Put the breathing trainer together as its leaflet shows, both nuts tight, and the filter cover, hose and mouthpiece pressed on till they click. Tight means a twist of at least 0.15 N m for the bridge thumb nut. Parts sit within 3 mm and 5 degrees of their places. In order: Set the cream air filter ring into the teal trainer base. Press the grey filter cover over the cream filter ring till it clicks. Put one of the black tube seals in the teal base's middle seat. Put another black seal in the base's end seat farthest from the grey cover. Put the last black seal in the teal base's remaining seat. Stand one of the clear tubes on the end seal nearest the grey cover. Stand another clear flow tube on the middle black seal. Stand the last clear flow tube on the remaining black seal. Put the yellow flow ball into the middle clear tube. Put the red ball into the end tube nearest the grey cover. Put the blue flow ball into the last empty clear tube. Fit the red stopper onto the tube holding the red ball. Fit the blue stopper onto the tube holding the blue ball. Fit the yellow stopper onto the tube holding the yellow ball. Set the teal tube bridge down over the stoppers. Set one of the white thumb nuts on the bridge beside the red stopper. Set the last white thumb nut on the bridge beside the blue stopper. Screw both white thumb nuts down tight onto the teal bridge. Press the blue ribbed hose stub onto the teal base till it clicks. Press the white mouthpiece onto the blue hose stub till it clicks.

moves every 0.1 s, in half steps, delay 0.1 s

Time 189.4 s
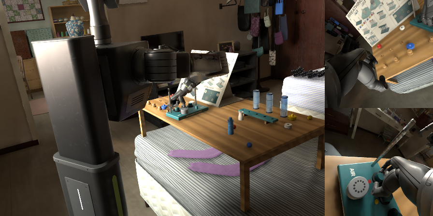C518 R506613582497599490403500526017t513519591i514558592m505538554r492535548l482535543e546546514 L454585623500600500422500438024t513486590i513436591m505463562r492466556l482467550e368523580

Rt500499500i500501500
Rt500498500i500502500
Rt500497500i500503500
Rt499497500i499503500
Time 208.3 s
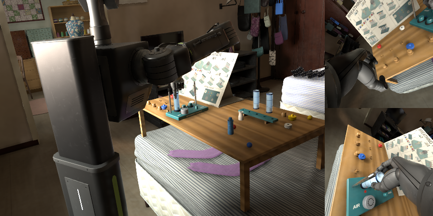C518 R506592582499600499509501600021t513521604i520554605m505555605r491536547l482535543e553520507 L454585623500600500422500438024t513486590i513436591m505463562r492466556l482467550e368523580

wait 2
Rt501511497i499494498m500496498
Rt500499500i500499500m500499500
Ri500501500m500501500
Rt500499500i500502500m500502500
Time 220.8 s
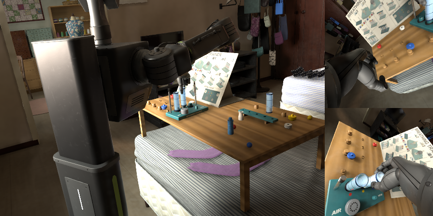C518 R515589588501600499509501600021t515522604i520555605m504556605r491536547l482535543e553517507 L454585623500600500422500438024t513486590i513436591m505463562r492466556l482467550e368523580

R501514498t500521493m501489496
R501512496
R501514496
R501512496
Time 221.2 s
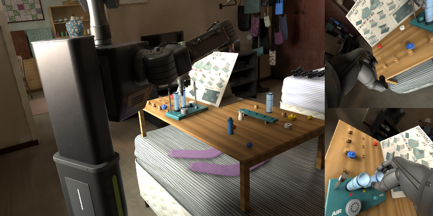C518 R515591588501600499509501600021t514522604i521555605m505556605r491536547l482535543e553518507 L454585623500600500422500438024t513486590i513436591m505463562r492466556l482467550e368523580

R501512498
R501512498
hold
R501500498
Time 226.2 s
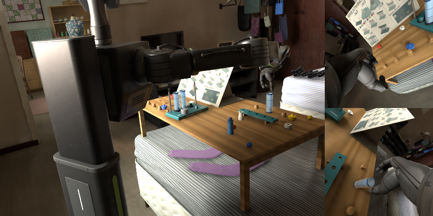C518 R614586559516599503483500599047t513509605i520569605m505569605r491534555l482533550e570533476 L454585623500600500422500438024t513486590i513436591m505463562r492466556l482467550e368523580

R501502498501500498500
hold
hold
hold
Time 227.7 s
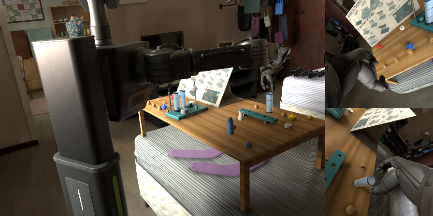C518 R615588559517599503483500599047t513509605i520569605m505569605r491534555l482533550e570534476 L454585623500600500422500438024t513486590i513436591m505463562r492466556l482467550e368523580

R497542497
R497542497
R499538498
R499528498
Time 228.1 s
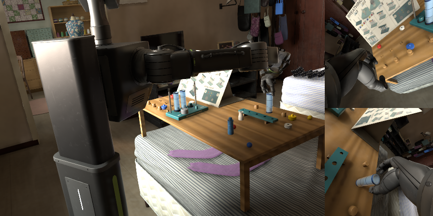C518 R615593559517599503483500599047t513509605i520569605m505569605r491534555l482533550e570536477 L454585623500600500422500438024t513486590i513436591m505463562r492466556l482467550e368523580

R499520498
hold
hold
hold
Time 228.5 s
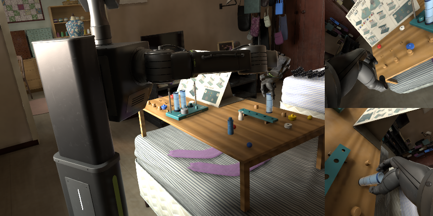C518 R615598559517599503483500599047t513509605i520569605m505569605r491534555l482533550e569539478 L454585623500600500422500438024t513486590i513436591m505463562r492466556l482467550e368523580

Rt500504500i500497500m500497500
Rt500506500i500495500m500495500
Ri500495500m500495500
Rt500505500i500495500m500495500
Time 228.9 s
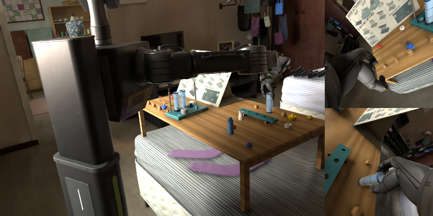C518 R615598559517599503483500599040t513513605i520565605m505565605r491534555l482533550e569539478 L454585623500600500422500438024t513486590i513436591m505463562r492466556l482467550e368523580

Rt500504500i500495500m500495500
Rt500504500i500494500m500495500
Rt500505500i500494500m500495500
Rt500505500i500494500m500495500
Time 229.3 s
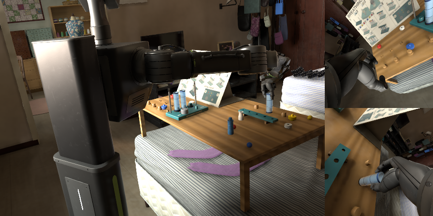C518 R615598559517599503483500599030t513518605i520560606m505560605r491534555l482533550e569539478 L454585623500600500422500438024t513486590i513436591m505463562r492466556l482467550e368523580

Rt500505500i500494500m500495500
Rt500505499i499498499m500498499
Rt501513496i499495498m500495497r500500498l500501498
Rt502521493i498492497m500492496l501500498
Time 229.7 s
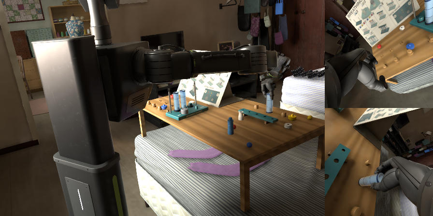C518 R615598559517599503483500599024t513520605i520556606m505557606r491534555l482533550e569539478 L454585623500600500422500438024t513486590i513436591m505463562r492466556l482467550e368523580

Rt502522493i499490497m500490496r500500498l501500498
R496488499i499489497m499489496r500500498l501500498
R496476499r500500498
R494454498500498500500r500500498l500500498
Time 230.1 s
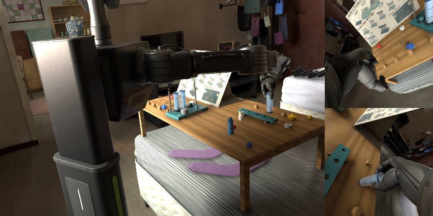C518 R615598559517599503483500599022t513522604i520555605m505557605r491534553l483533547e569539478 L454585623500600500422500438024t513486590i513436591m505463562r492466556l482467550e368523580

R488436498500496500500r500500498l500500498
R460434500500490500500e506460479 Le502500501
R427440505500482500500r500501498l500501498
R391456509500472500500
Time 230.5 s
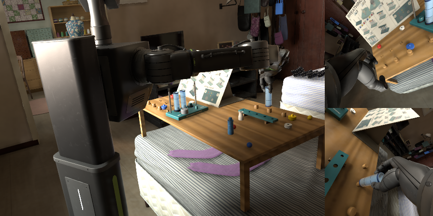C518 R612589559517598503480500598021t513522604i521555605m504556605r492534550l482533545e570535475 L454585623500600500422500438024t513486590i513436591m505463562r492466556l482467550e368523580

R365470511500464500500
R350480513499458502500t501521493r500501498l500501499
R343486515499456502500e502486488
R344488519499454502500e499488504
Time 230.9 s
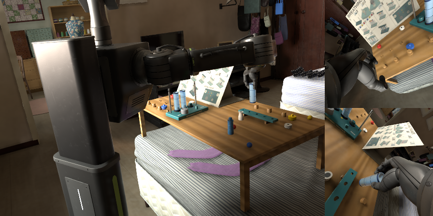C518 R593584561516598506463500593021t513522604i521555605m504556605r492535548l482535543e571530469 L454585623500600500422500438024t513486590i513436591m505463562r492466556l482467550e368523580

R344488524499452502500e496486520
R345490534499450502500e492492539
R348490546499448502500e488498561
R354490560499450502500e481500578
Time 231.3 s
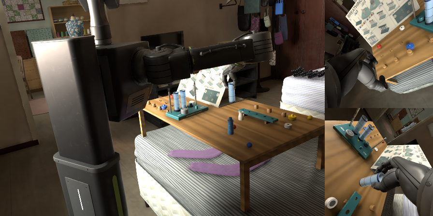C518 R569583566514598510441501581021t513522604i521555605m504557605r492535547l482535543e571528470 L454585623500600500422500438024t513486590i513436591m505463562r492466556l482467550e368522580

R360490570499450502500e472502598
R365490578502452501500e464502606
R369488581502454501500
R376492579502458501500
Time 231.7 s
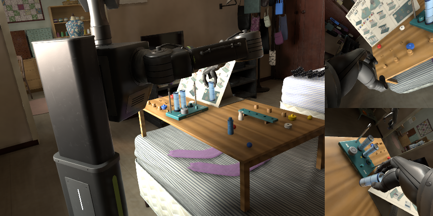C518 R548581577511599513422501563021t513522604i521555605m504557605r492535547l482535543e568528484 L454585623500600500422500438024t513486590i513436591m505463562r492466556l482467550e368522580

R385496576502464501500
R399502565501472502500
R417510554502478501500e450516577
R440518538e460512555
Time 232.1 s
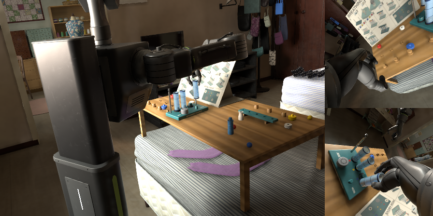C518 R532581588508599515412500548021t513522604i521554605m504557605r492535547l482535543e560529500 L454585623500600500422500438024t513486590i513436591m505463562r492466556l482467550e368523580

R462524522
R480524511500498500500
R493520502
R498512499
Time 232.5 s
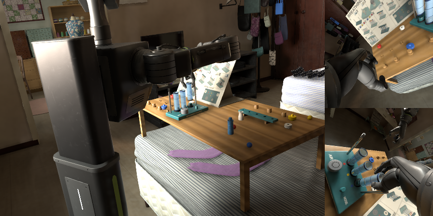C518 R524584594507599515410500543021t513522604i521554605m504557605r492535547l482535543e555531507 L454585623500600500422500438024t513486590i513436591m505463562r492466556l482467550e368522580

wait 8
R501498496
hold
hold
R501502496
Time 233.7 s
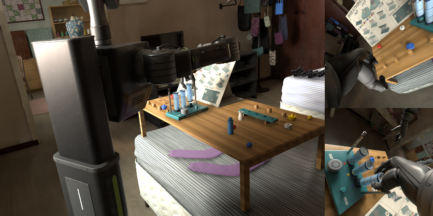C518 R524586594507599515410500543021t513522604i521554605m504557605r492535547l482535543e555532507 L454585623500600500422500438024t513486590i513436591m505463562r492466556l482467550e368522580

R501506496498500501500
R501510496497500503500
R499512496
R501512496
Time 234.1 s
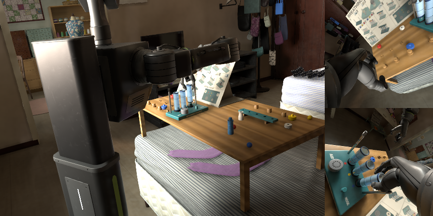C518 R525587594506599514410500543021t513522604i521554605m504557605r492535547l482535543e555533507 L454585623500600500422500438024t513486590i513436591m505463562r492466556l482467550e368522580

R501512496
R501512498
R499512498i497489496m501490496r500501499
R499512498
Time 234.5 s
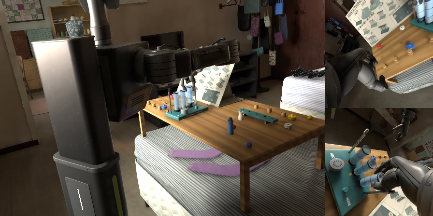C518 R525589594506599514410499543021t513522604i521554605m504557605r492535547l482535543e554534507 L454585623500600500422500438024t513486590i513436591m505463562r492466556l482467550e368522580

R499512498
R501512496
R501512496i499490497
R501514496
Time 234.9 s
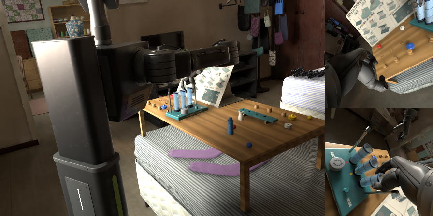C518 R524591594506599514410499543021t512522604i519554605m506557605r492536547l482535543e554535508 L454585623500600500422500438024t513486590i513436591m505463562r492466556l482467550e368522580

R501514498
R499512498
hold
R501498498
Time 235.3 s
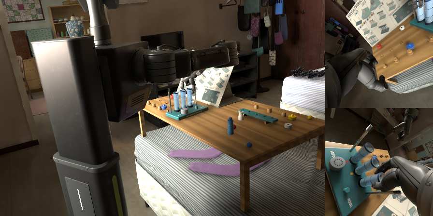C518 R524592594506599514410499543021t512522604i520554605m506557605r492536547l482535543e554536508 L453585623500600500422500438024t513486590i513436591m505463562r492466556l482467550e368522580

hold
hold
R501500496
R501500496
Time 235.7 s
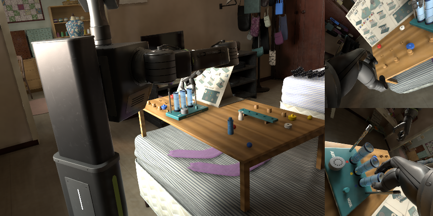C518 R524592594506599514410499543021t512522604i520554605m506557605r492536547l482535543e554536508 L454585623500600500422500438024t513486590i513436591m505463562r492466556l482467550e368522580

hold
Rt502515496i499493498m500493498
Rt500504499i500498499m500498499
Rt500499500i500501500m500501500
Rt500499500i500501500m500501500
Rt500498500i500502500m500502500
Rt500498500i500502500m500502500
Rt500494500i499507500m500506500r500500501l500500501
Rt500494500i500508500m500506500r500499503
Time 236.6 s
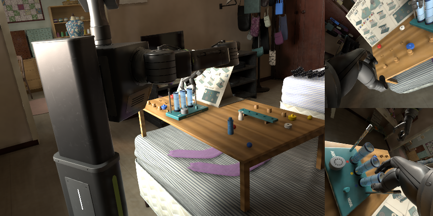C518 R525592594506599514410499543028t512518604i520558605m506560605r492536547l482535543e554536508 L454585623500600500422500438024t513486590i513436591m505463562r492466556l482467550e368522580

Rt501496500i500506500m500504500r500498506l500498504
Rr500499503l500499503
R501496496r500500502l501498503
R501486496r500500502l501499502
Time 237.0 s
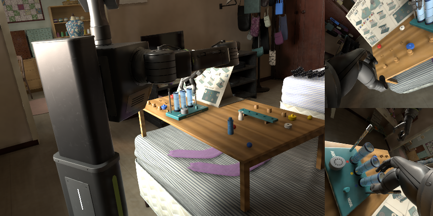C518 R525592594506599514410499543039t512514604i520565605m506565605r492534551l481533546e554536508 L454585623500600500422500438024t513486590i513436591m505463562r492466556l482467550e368522580

R501470496l501499502
R504444495500506500500
R511424491498514499500t500503500i500497500m499497500r500499503l500501502
R537422476498526499500t500505500i500498500m499498500r500499502l500501501e526448464
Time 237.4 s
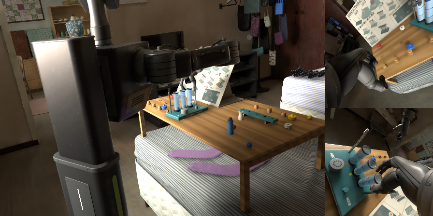C518 R525587594506599514410500544039t513513604i520565605m506565605r492534553l482532549e555535507 L454585623500600500422500438024t513486590i513436591m505463562r492466556l482467550e368522580

R564436461498536501500t501511499i499495500m500495499r500500499l500501499e538450445
R587462447498544501500t500502500i500499500m500499500r499500500l500500501
R601488443497548503500t500498500r500500501l500500501
R604506440497552503500
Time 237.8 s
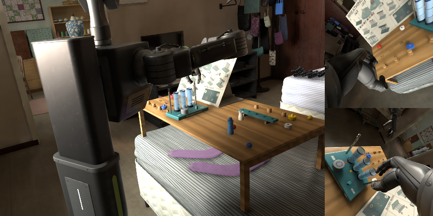C518 R532578589508599512418500557028t513521604i520561605m505561605r492534554l482533549e560527500 L454585623500600500422500438024t513486590i513436591m505463562r492466556l482467550e368523580

R602516441497552503500
R599520442497554503500e532490424
R595520443497554503500t500499500
R593520447498554501500
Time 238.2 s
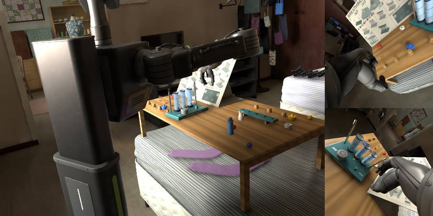C518 R548580580509599508437500578033t513517604i520562605m505562605r492534556l482533550e566526487 L454585623500600500422500438024t513486590i513436591m505463562r492466556l482467550e368522580

R592520446499552502500
R589518448499552502500
R587520449499552504500
R587518449499554504500e510494455
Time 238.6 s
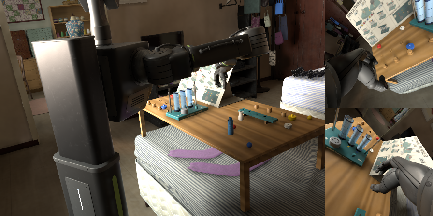C518 R564584571509599504465500594033t513516604i520562605m505562605r492534556l482533550e569525477 L454585623500600500422500438024t513486590i513436591m505463562r492466556l482467550e368522580

R586518451499554502500
R586518451499554502500
R586518451499554502500
R584518450499552502500
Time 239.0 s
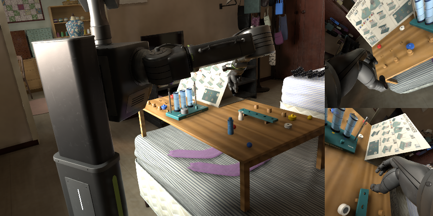C518 R578587564508600501493500600033t513516604i520562605m505562605r492534556l482533550e571524469 L454585623500600500422500438024t513486590i513436591m505463562r492466556l482467550e368522580

R584518450499552502500
R586518451499554502500e502502473
R586518451501554502500e502502480
R586518451501554502500e503514478
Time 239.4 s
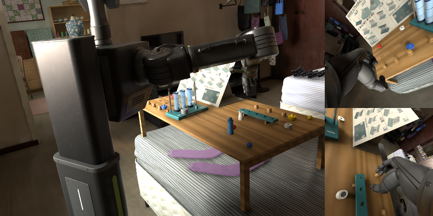C518 R589590557506600499517500598033t513516604i520562605m505562605r492534556l482533550e571525463 L454585623500600500422500438024t513486590i513436591m505463562r492466556l482467550e368522580

R587518449501552502500
R587518447501554502500
R589520448501554502500
R592518446501554502500
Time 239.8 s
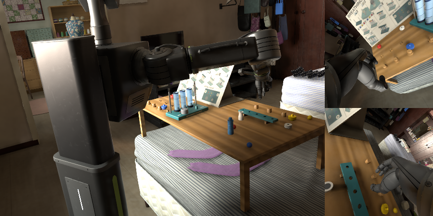C518 R604593548503600498548500588033t513516604i520562605m505562605r492534556l482533550e572527460 L454585623500600500422500438024t513486590i513436591m505463562r492466556l482467550e368522580

R592520446501554502500
R594520445502552501500
R597520444502552501500e500510513
R602522441502554501500e500510521
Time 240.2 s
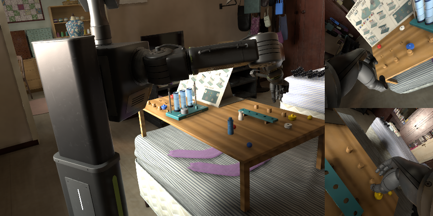C518 R617596541501600498568501573033t513516604i520562605m505562605r492534556l482533550e572529458 L454585623500600500422500438024t513486590i513436591m505463562r492466556l482467550e368522580

R603522442502552501500e499510531
R602524441502550501500e498518533
R597524444502546499500
R585526448501540498500
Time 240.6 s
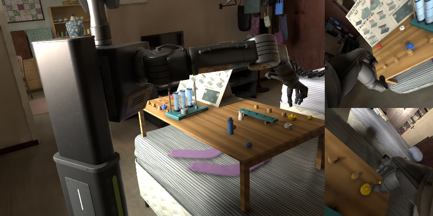C518 R634600531499600499587501549033t513516604i520562605m505562605r492534556l482533550e572531461 L454585623500600500422500438024t513486590i513436591m505463562r492466556l482467550e368522580

R569528458501530498500
R549528471501518498500
R528524483
R513516491
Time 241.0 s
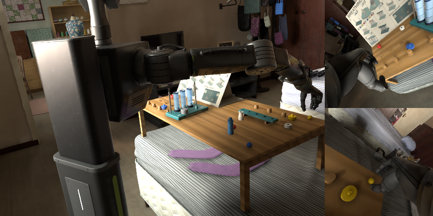C518 R645605525499600500594501535033t513516604i520562605m505562605r492534556l482533550e572535467 L454585623500600500422500438024t513486590i513436591m505463562r492466556l482467550e368522580

hold
hold
hold
hold
hold
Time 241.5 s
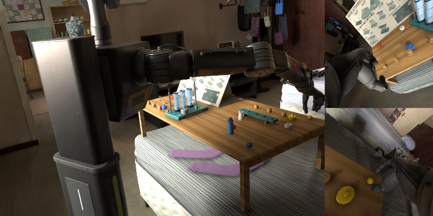C518 R646606524500600500594500534033t513516604i520562605m505562605r492534556l482533550e571537468 L454585623500600500422500438024t513486590i513436591m505463562r492466556l482467550e368522580

hold
hold
hold
R496498499
R496498501
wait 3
R496500499
R496508499
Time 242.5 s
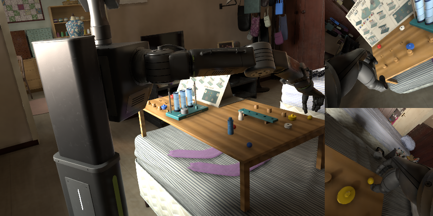C518 R646606525500600500594500534033t513516604i520562605m505562605r492534556l482533550e571537469 L454585623500600500422500438024t513486590i513436591m505463562r492466556l482467550e368522580

R496520499
R498532499
R498540499
R498534499
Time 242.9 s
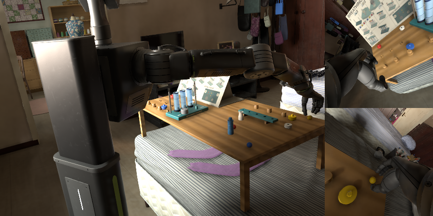C518 R646610525500600500594500534033t513516604i520562605m505562605r492534556l482533550e571539469 L454585623500600500422500438024t513486590i513436591m505463562r492466556l482467550e368522580

R496526499
R496514499
hold
hold
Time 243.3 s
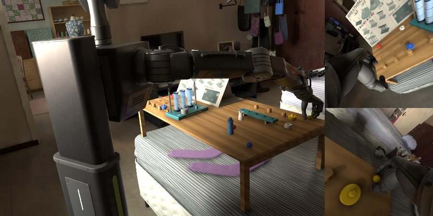C518 R646614525500600500594500534033t513516604i520562605m505562605r492534556l482533550e570542471 L454585623500600500422500438024t513486590i513436591m505463562r492466556l482467550e368522580

Rt500502500i500498500m500498500
Rt500505500i500496500m500495500
Ri500496500
Rt500504500i500496500m500495500
Rt500503500i500496500m500495500
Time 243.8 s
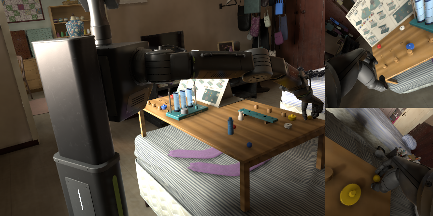C518 R646614525500600500594500534027t513519604i520559605m505559605r492534556l482533550e570542471 L454585623500600500422500438024t513486590i513436591m505463562r492466556l482467550e368522580

R498498499t500503500i500496500
Rt500504500i500497500
Rt500501500i500499500r500500499l500500499
Rt500501500m500499500
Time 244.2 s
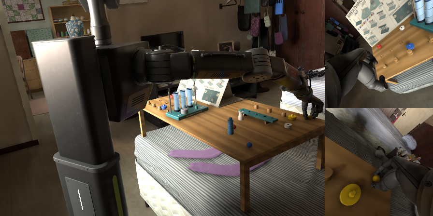C518 R646614525500600500594500534018t513523604i520554605m505554605r492534556l482533550e570542472 L454585623500600500422500438024t513486590i513436591m505463562r492466556l482467550e368522580

Rt500501500i500499500m500498500r500500498
Rl500500499
Rt500502500
Ri500499500
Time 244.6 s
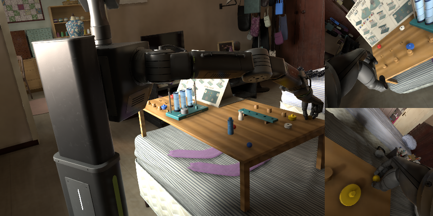C518 R646614525500600500594500534017t513524605i520554605m505553605r492534554l482533549e570542472 L454585623500600500422500438024t513486590i513436591m505463562r492466556l482467550e368522580

R497488497t500503500
R494478498t500503499m500498499
R482460505500498500500t500502499
R465448512500496500500
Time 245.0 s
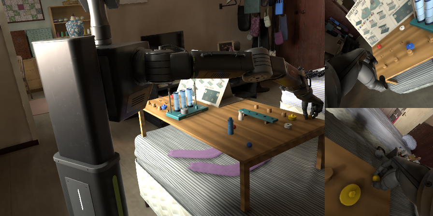C518 R646613525500600500594500534016t513524605i520553605m505553605r492534554l482533549e570542471 L454585623500600500422500438024t513486590i513436591m505463562r492466556l482467550e368522580

R435444528500490500500
R408448541500484500500
R386454551500478500500t500503500
R372458557499476502500
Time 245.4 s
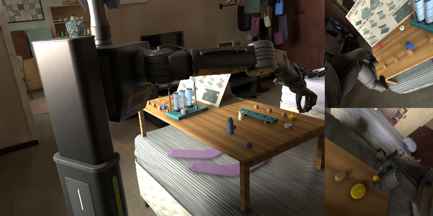C518 R640607528500600500593500537016t513524604i520553605m505552605r492534554l482533549e572535465 L454585623500600500422500438024t513486590i513436591m505463562r492466556l482467550e368522580

R367462560499474502500
R364464561499472502500
R364466561501470502500t500502499m500499500e499482496
R362468561501468502500e500482508
